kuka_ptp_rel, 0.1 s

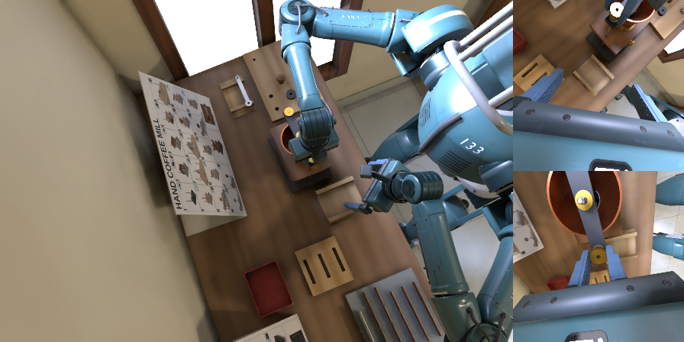R joints 92 36 -82 114 -85 98 -12, 392 -107 205, 0 0 -100, -100 0 0, 26. L joints 99 37 -84 139 -99 73 -129, 317 17 238, 28 -41 -87, -82 -58 0, 110. Torso joints 384. Base. Camera 576 215 1241, -3 -31 -95, -93 37 -9

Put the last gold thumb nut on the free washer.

R: PTP_REL {A1 -0.10, A2 0.02, A3 -0.07, A4 0.03, A5 -0.12, A6 -0.08, A7 -0.01}
R: GRIP(19.9)
